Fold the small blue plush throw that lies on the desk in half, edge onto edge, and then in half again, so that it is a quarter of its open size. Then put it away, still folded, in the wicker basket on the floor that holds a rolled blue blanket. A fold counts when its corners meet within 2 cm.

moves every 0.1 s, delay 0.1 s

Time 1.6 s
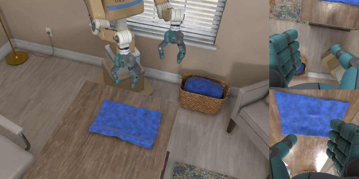C547 R491770514505596473598490482077t500445681i543548684m514548684r486548684l457548684e449731601 L556764562495596474402501520078t500555681i543451684m514451684r486451684l457451684e552734656

R506486489495510497500t500510499i500493499m500493499r500493499l500493499 L475485480494510500500t500491499i500507499m500507499r500507499l500507499
R504489493496507498500t500504500i500499500m500499500r500499500l500499500 L482489487495507500500t500496500i500503500m500503500r500503500l500503500
R502492497497504499500t500505500 L490493494497504500500t500499500i500501500m500501500r500501500l500501500
L496496499t500491499i500503500m500503500r500503500l500503500
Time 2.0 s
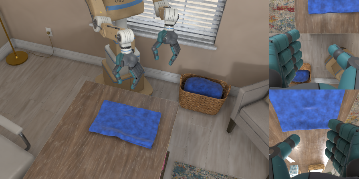C547 R493766509504595468595486471068t500450680i543544683m514544683r486544683l457544683e451727601 L547760555493595469405503531069t500550681i543456684m514456684r486456684l457456684e548729653

Ri500501500m500501500r500501500l500501500 Lt500498500i500499500m500499500r500499500l500499500
R500498503
hold
Li500499500m500499500r500499500l500499500
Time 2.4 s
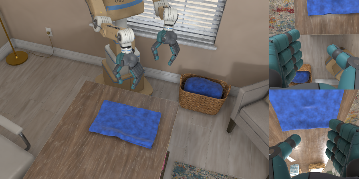C547 R493766509504595468595486471068t500452681i543545683m514545683r486545683l457545683e451727601 L547760554493595468405503531066t500547680i543455684m514455684r486455684l457455684e548729653

R500499503 L500500503
R500503503e506494499 L500503503e501496497
R500509503e506500498 L500509503e501501497
R499514503e506506498 L500514503e501507497
R499518503e505510498 L500518503e501511497
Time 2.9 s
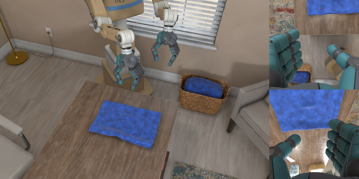C547 R494770509504595468595486471068t500452681i543545683m514545683r486545683l457545683e451731601 L547763554493595468405503531067t500547681i543455684m514455684r486455684l457455684e548733653

R499522504e505512499 L500523503e501514498
R500519504500500500500e506510499 L500519503e501511497
R500516503e506508498 L500516503e501509496
R500515503e506509498 L500516503e501510496
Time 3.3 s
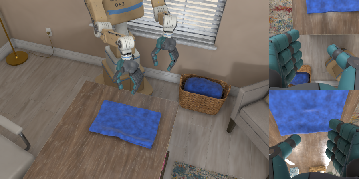C547 R494779509504595468595486471068t500452681i543545683m514545683r486545683l457545683e451740601 L547773554493595468405503531067t500547681i543455684m514455684r486455684l457455684e548742653

R499516503e505510498 L500517503e501511496
R500515503e505510498 L500516503e502510496
R500515503e505510498 L500515502e502510496
R500518503e505512498 L500517502e502512496
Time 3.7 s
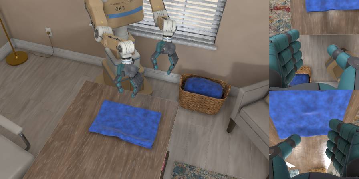C547 R494787509504595468595486471068t500452681i543545683m514545683r486545683l457545683e451749600 L547781554493595469405503531067t500547681i543455684m514455684r486455684l457455684e548751653

R499520503e505513498 L500520503e501514496
R499517503e505512498 L500518503e502512496
R500515503e505511497 L500516502e502511496
R500517503e506512497 L500517502e502512496
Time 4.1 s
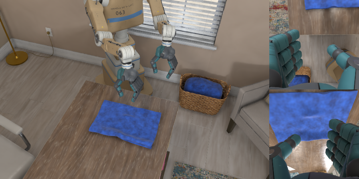C547 R493796509504595468595486471068t500452681i543545683m514545683r486545683l457545683e451758600 L547790554493595469405503531067t500547681i543455684m514455684r486455684l457455684e548760652

R500518503e505513497 L500518503e502513496
R500516503e505512497 L500517503e502513496
R500515503e505512497 L500515503e502512496
R500516502e505512497 L500517503e502512496
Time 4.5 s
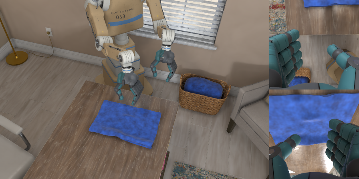C547 R493804509504595468595486471068t500452681i543545683m514545683r486545683l457545683e451767599 L547798554493595468405503531067t500547681i543455684m514455684r486455684l457455684e548769652

R500516502e505512497 L500516502e502512496
R500515502e505513497 L500516502e502512495
R500515503e505514497 L500516502e502513495
R499517503e504515497 L500517503e502515496
